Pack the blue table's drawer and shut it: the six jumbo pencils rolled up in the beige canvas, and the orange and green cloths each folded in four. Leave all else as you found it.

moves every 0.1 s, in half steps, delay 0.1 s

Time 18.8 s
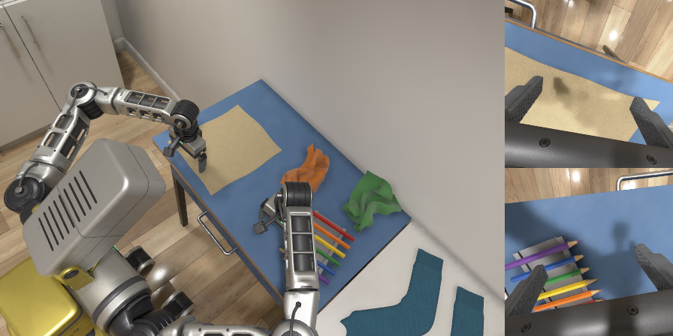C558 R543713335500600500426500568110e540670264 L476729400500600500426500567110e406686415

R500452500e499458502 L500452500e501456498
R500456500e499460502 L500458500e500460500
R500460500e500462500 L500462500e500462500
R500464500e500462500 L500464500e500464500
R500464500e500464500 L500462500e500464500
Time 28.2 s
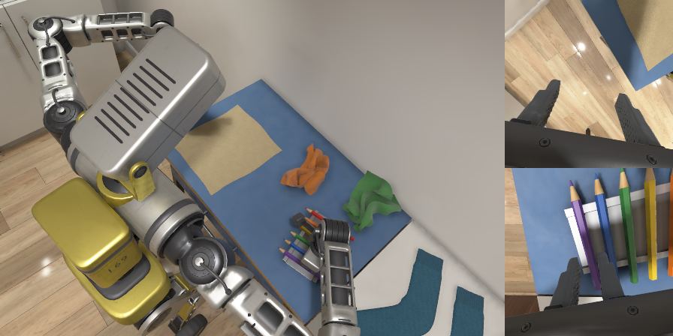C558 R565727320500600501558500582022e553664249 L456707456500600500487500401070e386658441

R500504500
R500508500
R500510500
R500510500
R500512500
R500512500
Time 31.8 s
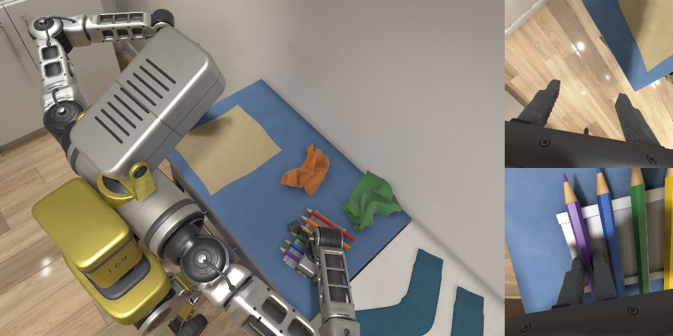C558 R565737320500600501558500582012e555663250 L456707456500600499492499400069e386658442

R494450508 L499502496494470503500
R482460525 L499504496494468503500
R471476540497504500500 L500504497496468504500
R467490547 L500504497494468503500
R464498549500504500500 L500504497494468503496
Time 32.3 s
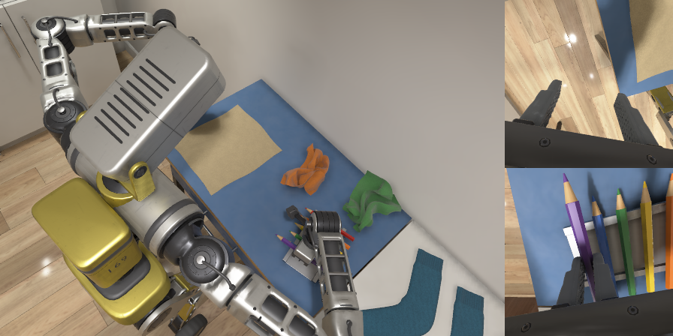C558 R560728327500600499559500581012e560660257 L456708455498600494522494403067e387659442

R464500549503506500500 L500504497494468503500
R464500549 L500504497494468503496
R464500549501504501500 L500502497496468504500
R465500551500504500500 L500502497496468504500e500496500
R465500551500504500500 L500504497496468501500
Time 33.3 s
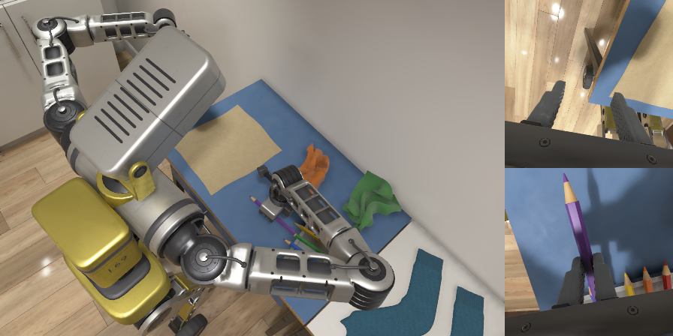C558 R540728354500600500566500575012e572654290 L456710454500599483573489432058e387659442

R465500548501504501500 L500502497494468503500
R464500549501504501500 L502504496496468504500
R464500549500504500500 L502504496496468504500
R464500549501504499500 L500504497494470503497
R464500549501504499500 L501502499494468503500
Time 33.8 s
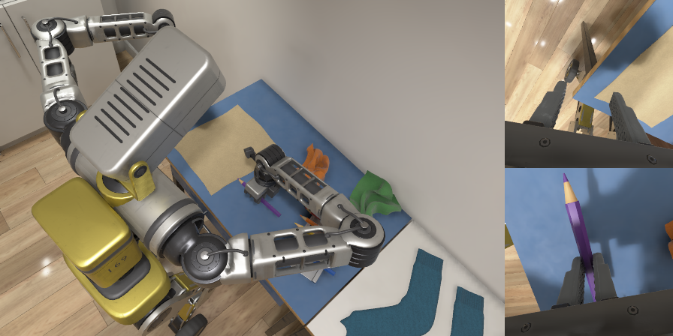C558 R531728367500600500569500573012e571654309 L456711453503598479590489459052e387660442

R465500551500504500500 L501502499494468503500
R465500551501504501500 L500504497494468503500
R465500548501506501500 L500504497494468503497e493496495
R465498548 L503502497494468503500
R464500549500504500500 L501502499494468503500
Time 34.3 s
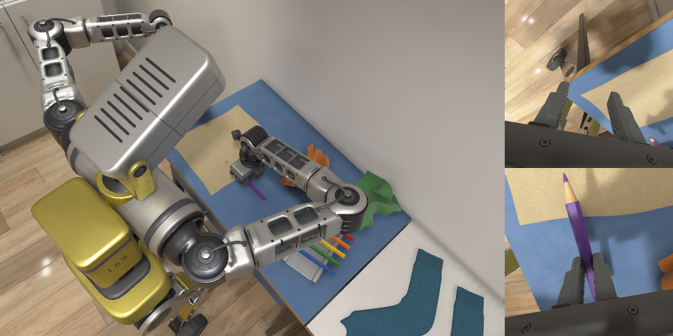C558 R520728383500600500572500569012e565655330 L457712452508596474599490492049e385660441

R464500549500504500500 L500504497494468503500
R464500549500504500500e468500554 L500504497496468504496
R464500549501504499500e468496548 L501504499496468504500
R465500551501504499500 L501504499494468503500
R464498549501504501500 L501502499494468503500
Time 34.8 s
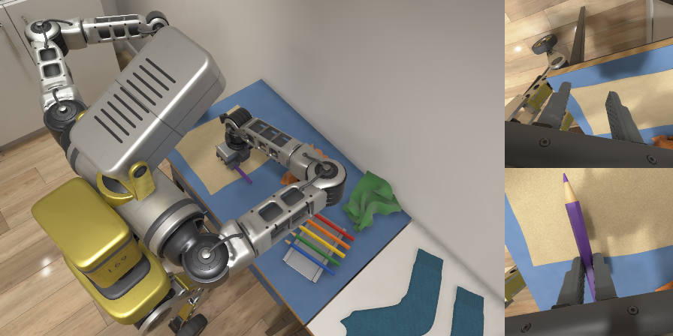C558 R510728397500600500575500566012e556655345 L457713452513595473597493524045e383661440

R465502548501506501500 L501502499494470503497
R467510547 L503504497494470503500
R467518547500502500500 L500504497494468503500e489496494
R468530540 L500502497496468501500
R473538533 L501502499497470503500
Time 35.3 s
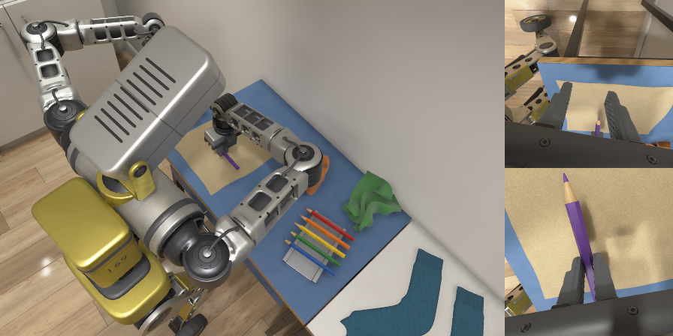C558 R500732409500600499577501564012e545659356 L457713451520594473585497552042e380660438

R481536523 L501504499497476503500
R489524515 L501502499496484501497
R495512507 L500500500497492500497
L501500501500498500497
R500500500
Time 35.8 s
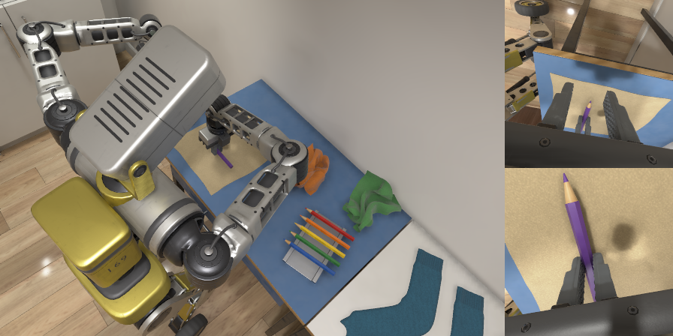C558 R497738413500600500577500564012e541663359 L458714451522594474577500564039e379661438

L500500500500500500500
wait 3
R500502500
R500504500
R500506500
R500508500
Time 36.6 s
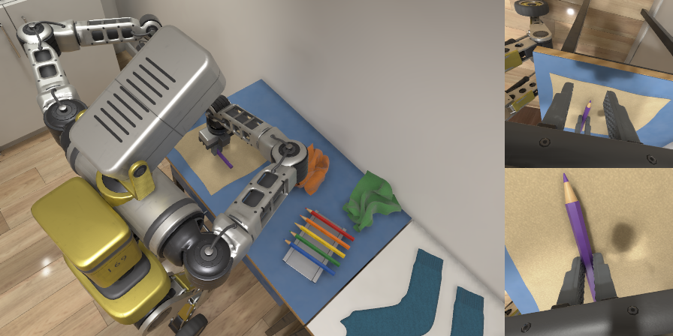C558 R497739413500600500577500564012e541664359 L458714451522594474577500564039e379661438

R500508500
R500508500
R500508500
R500506500
R500506500
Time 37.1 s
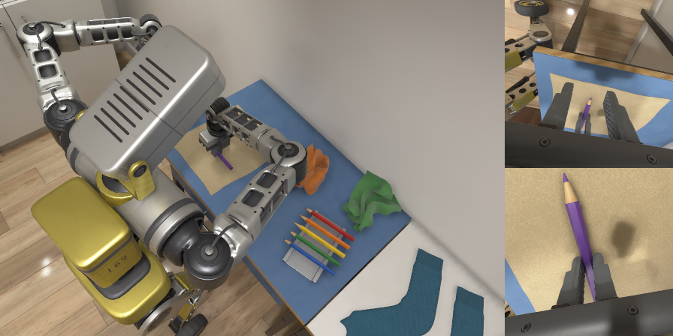C558 R497741413500600500577500564012e541665359 L458714451522594474577500564039e379661438

R500506500
R500506500
hold
hold
R500502500500502500510
hold
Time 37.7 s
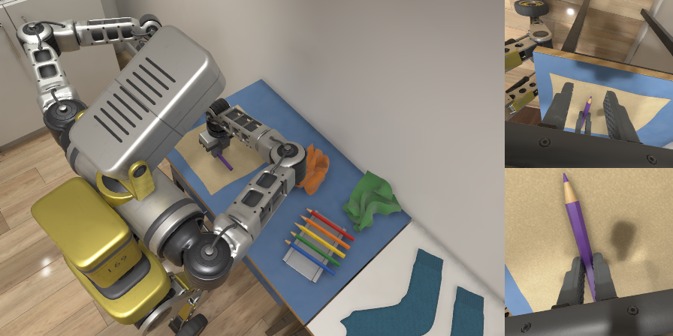C558 R497742413500600500577500564012e540665359 L458714451522594474577500564039e379661438

hold
hold
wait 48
R499492499
R499480499
R500464500
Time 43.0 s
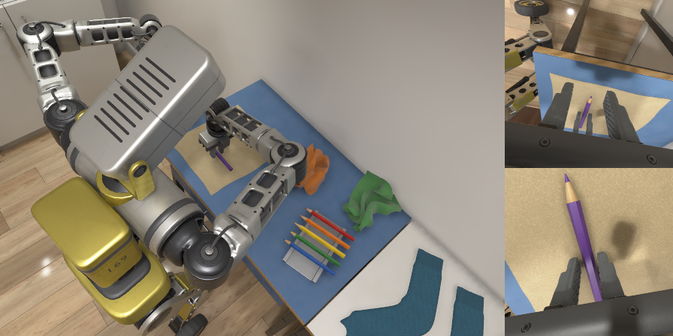C558 R497740413500600500578500563022e541664359 L458714451522594474577500564039e379661438

R501452499
R509450492500498500500
R517456480
R533472462500496500500
R548490443500494500500
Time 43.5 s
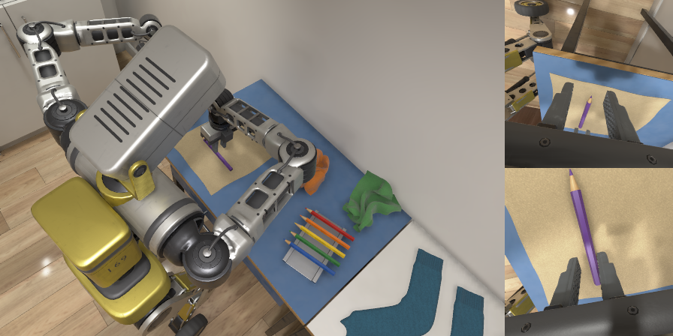C558 R501728408500600500576500565022e547657354 L457714451522594474577500564039e379661438

R558498430500494500500
R563498426500494500500
R564498425499494499500
R563498424497494500500
R563498424499492501500
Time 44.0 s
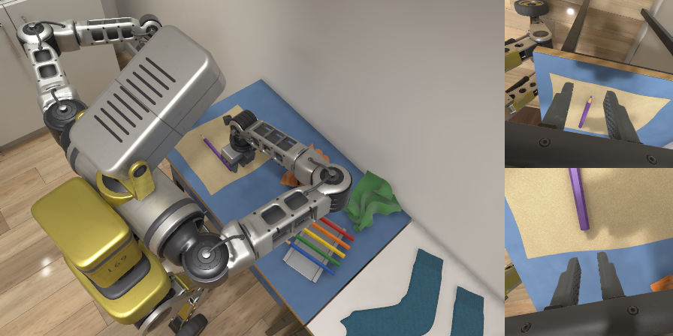C558 R518727388500600500572500569022e563655334 L458714451522594474577500564039e379661438

R564500425500492500500
R564500425499494499500e533492405
R563498424497494500500e523490406
R563496424497494500500
R564498425500494500500
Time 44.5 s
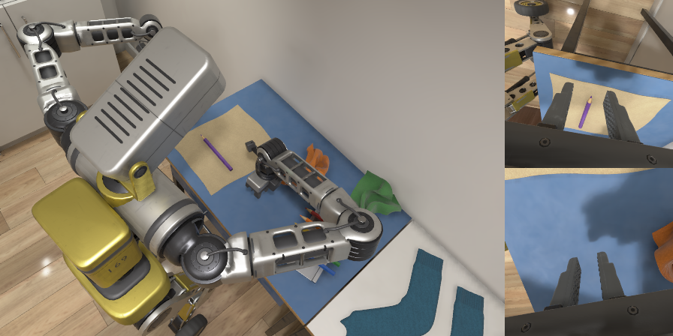C558 R536727367500600500568500574022e572653306 L458714451522594474577500564039e379661438

R564498425500492500500
R563498424499492499500
R563498424499494499500
R563498424497494500500
R564498425497494500500
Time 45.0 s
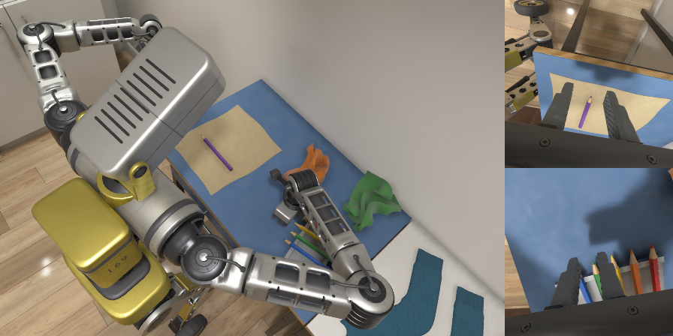C558 R554726345500600500562500578022e569657276 L458714451522594474577500564039e379661438

R563500426500494500500
R557500432500494500500
R551502440499494499500
R537512455499496499500
R527524470500498500500
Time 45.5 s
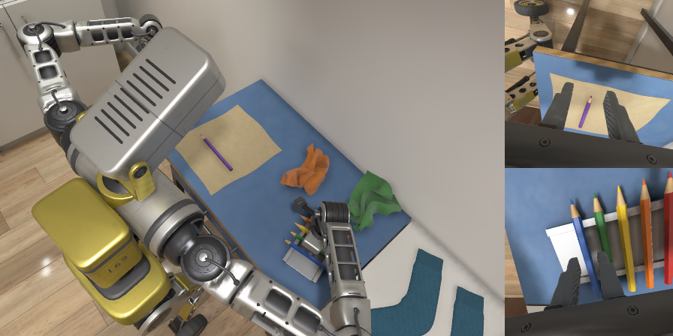C558 R567727329500600500558500581022e561660259 L458714451522594474577500564039e379661438

R513534485500498500500
R503538494
R500532500
R499524501
R500522500
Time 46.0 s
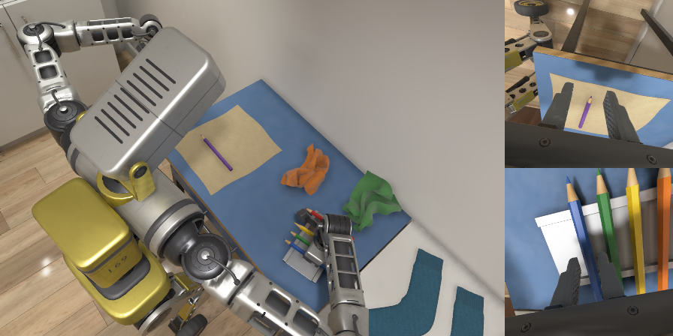C558 R570736326500600500557500582022e560662257 L458714451522594474577500564039e379661438

R500522500
R501516501
R500510500
hold
hold
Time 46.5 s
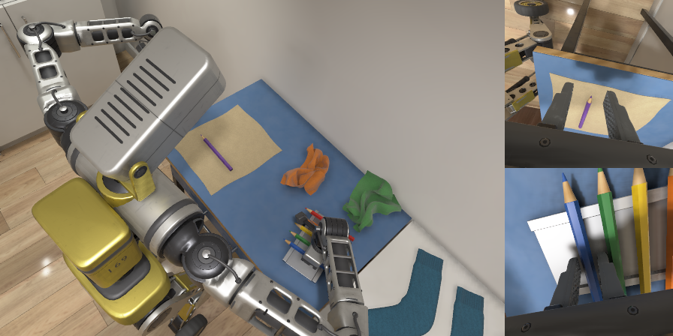C558 R570740326500600500557500582022e560662258 L458714451522594474577500563039e379661438

hold
R501500501500500500487
hold
hold
R499500499500500500496
hold
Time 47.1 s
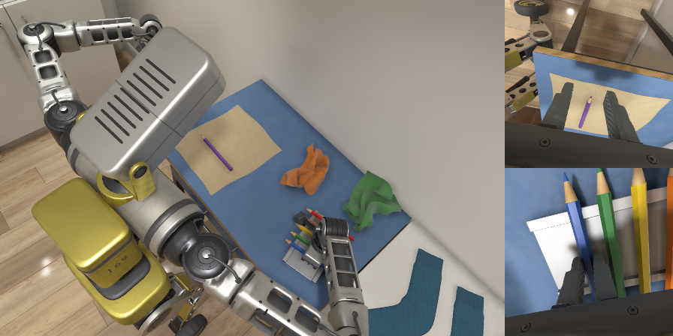C558 R570740326500600500557500582013e561662258 L458714451522594474577500564039e379661438

R500500500500500500496
hold
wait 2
R500490500
R500478500
R499462501
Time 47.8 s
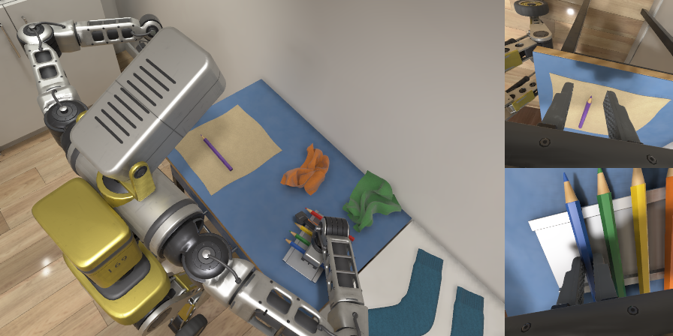C558 R570737326500600500557500582012e560662257 L458714451522594474577500564039e379661438

R494454505
R483458523500502500500
R470472541500504500500e522482536 Le499500501
R458486560499506501500e533474562
R447496573500506500500e537478580 Le499494501
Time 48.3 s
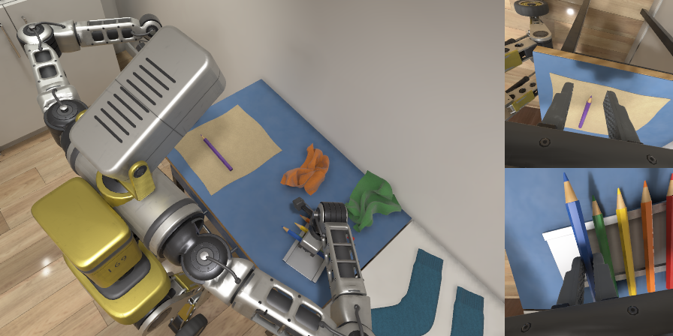C558 R563728335500600500560500580012e564658264 L458714451522594474577500564039e379662438

R443500579500506500500
R441500581500506500500
R441500581500508500500
R441500581501508501500
R441500581501506501500e507490605
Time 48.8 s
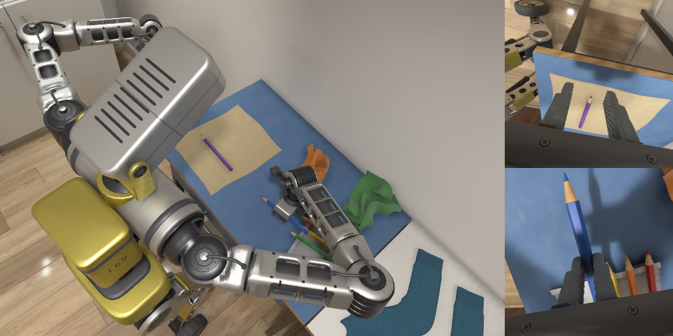C558 R549728355500600499565500576012e571655286 L458714451522594474577500563039e379661438

R441500581503506500500e496490609
R440498582501506499500
R440498582501508501500
R441500581501508501500
R441500581500506500500
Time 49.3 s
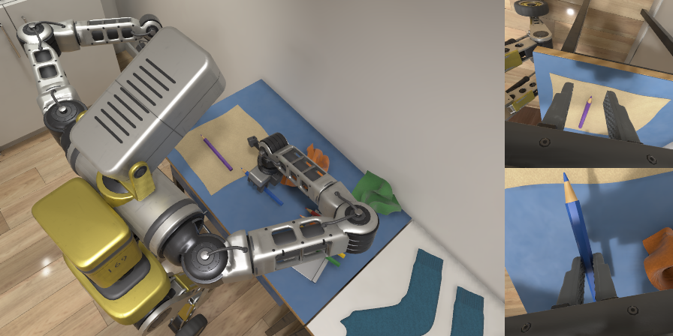C558 R531728380500600500570500571012e568654321 L458714451522594474577500564039e379661438

R441500581500506500500
R441500581503506500500
R441500581503506500500e451504580
R443500579500508500500e443500579
R444500578500506500500
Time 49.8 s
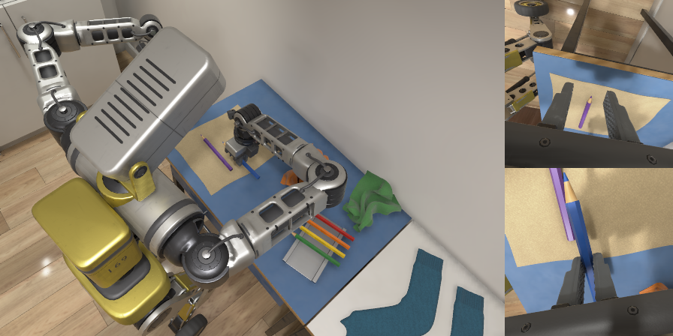C558 R514728402500600499575501567012e555656346 L458714451522594474577500563039e379661438

R447500573503506500500
R456506562503506500500
R467516547
R482528527
R494538511
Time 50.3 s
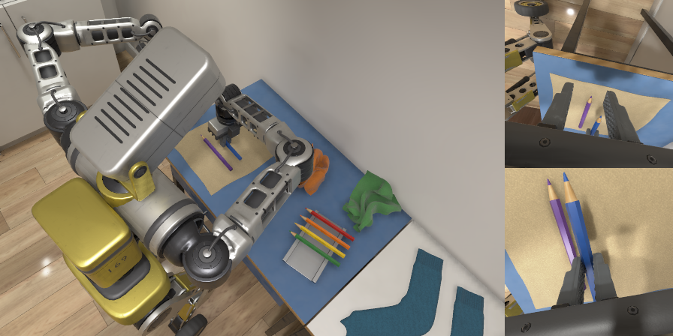C558 R503732417500600500577500564012e542660359 L458714451522594474577500564039e379661438

R498538504500502500500
R501532501
R500526500
R500520500
R500514500
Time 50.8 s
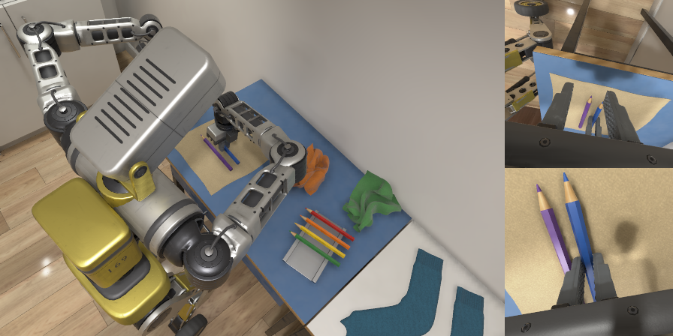C558 R503740418500600500577500563012e540665359 L458714451522594474577500563039e379661438

R501508499
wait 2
R500500500
hold
R500500500500500500510
R500500500500500500508
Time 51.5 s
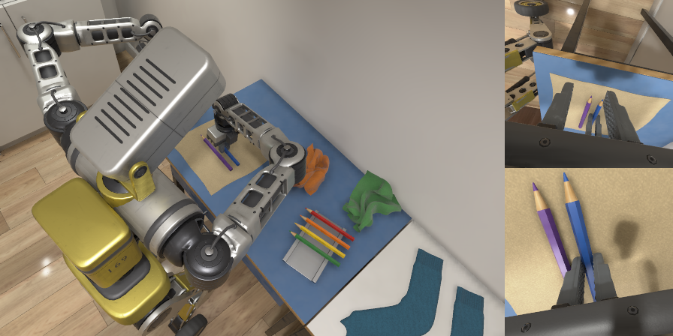C558 R503741418500600500577500563022e540666359 L458714451522594474577500564039e379661438

hold
hold
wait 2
R500490500
R500478500
R500464500
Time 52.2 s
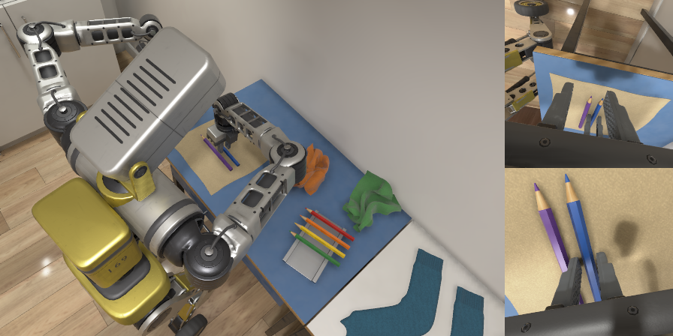C558 R503739418500600500577500563020e541664359 L458714451522594474577500564039e379661438

R501454499
R508452490500498500500
R519460477
R536476459500496500500
R549490441500494500500
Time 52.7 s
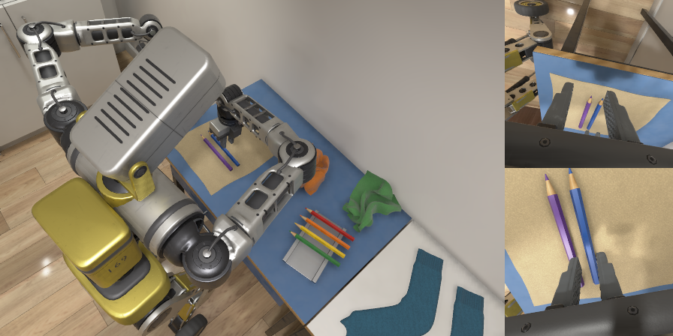C558 R507728413500600500576500565020e547657354 L458714451522594474577500563039e379661438

R558498430500494500500
R561498428500494500500
R561498425499494501500
R561498425497492500500
R563500426499492499500
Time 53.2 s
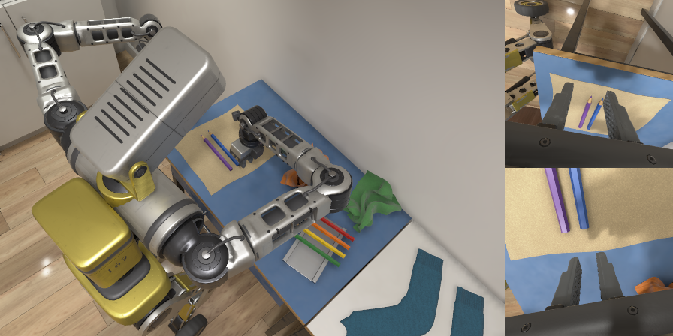C558 R524727392500600500572500570020e563655334 L458714451522594474577500564039e379661438

R563498426500494500500e536488415
R561498425499494501500
R561498425497494500500
R563498426499494499500
R564498425500492500500
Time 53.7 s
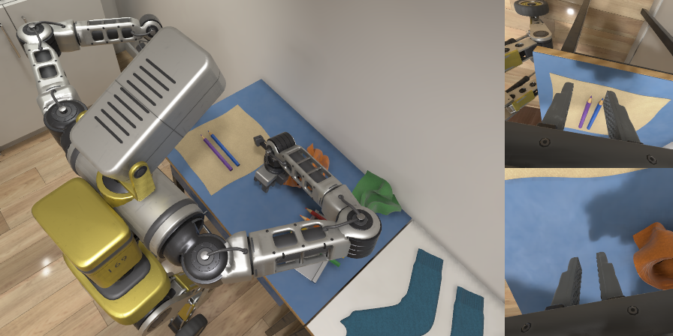C558 R542727372500600501568499574020e571654308 L458714451522594474577500564039e379661438

R561498425500492500500
R561498425499494499500
R563498426497494500500
R563498426499494501500e484502412
R563498426500494500500
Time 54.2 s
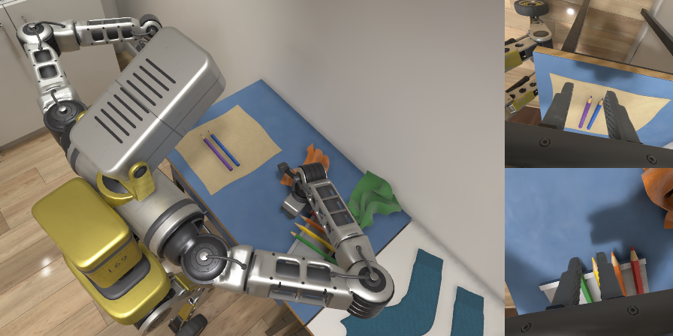C558 R559726351500600500562500578020e570655281 L458714451522594474577500564039e379661438

R561498428499492499500
R555500433499494499500
R548504443500496500500
R534514458500496500500
R522526474
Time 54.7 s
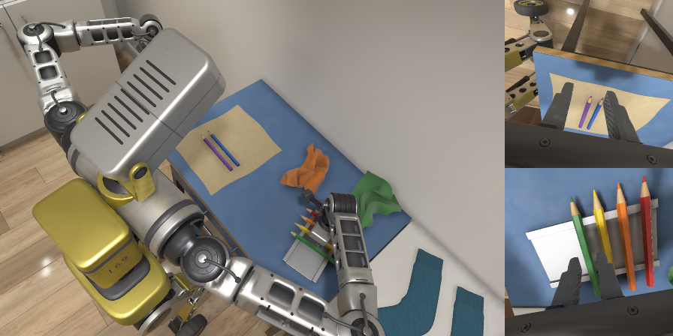C558 R573727334500600501558499582020e564659263 L458714451522594474577500564039e379661438

R512534486
R504536496499500499500
R500532500
R499526501
R500522500
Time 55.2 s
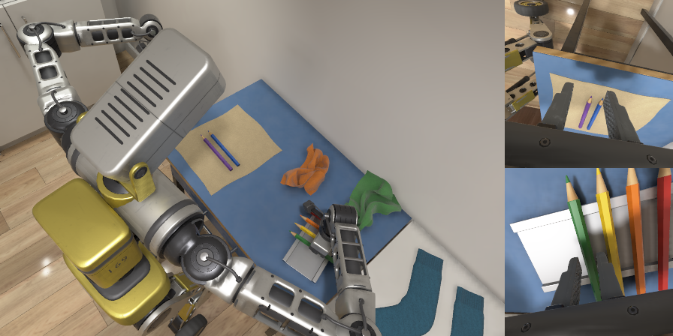C558 R574736332500600500558500582020e564661264 L458714451522594474577500564039e379661438

R500520500
R500514500
R500510500
R500506500
Re500494503
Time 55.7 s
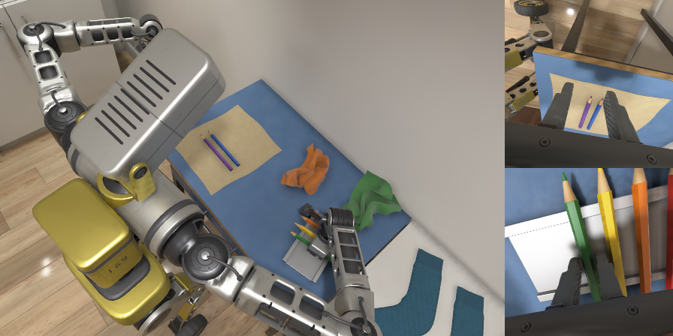C558 R575740332500600500558500582020e564662265 L458714451522594474577500564039e379661438

hold
hold
R500500500500500500489
hold
R500500500500500500496
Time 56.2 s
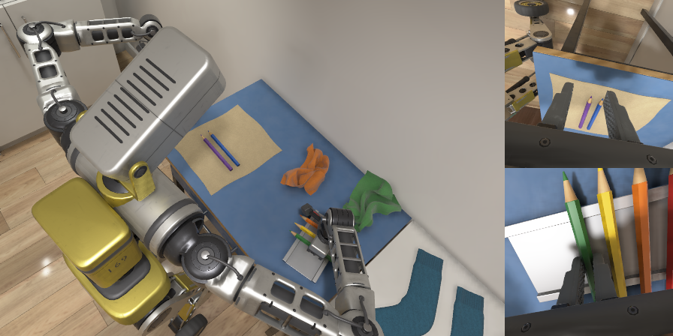C558 R575740332500600500558500582012e565661265 L458714451522594474577500563039e379661438

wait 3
R499490501
R499478501
R499464501
R496454504
R485458516
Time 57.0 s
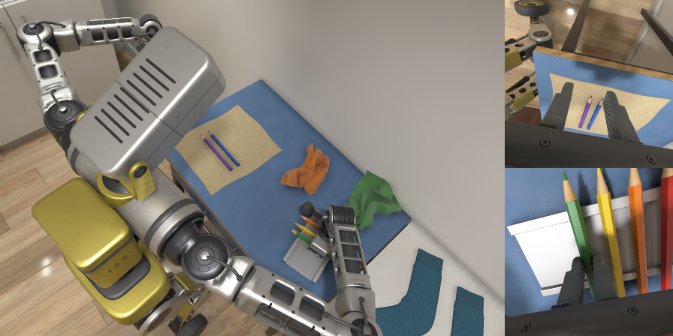C558 R574734333500600500558499582012e564660263 L458714451522594474577500563039e379661438

R472470534499502501500
R457484550499506501500
R443494563500506500500e525484566
R437500568500506500500e525482575
R437500571501506501500 Le499500499
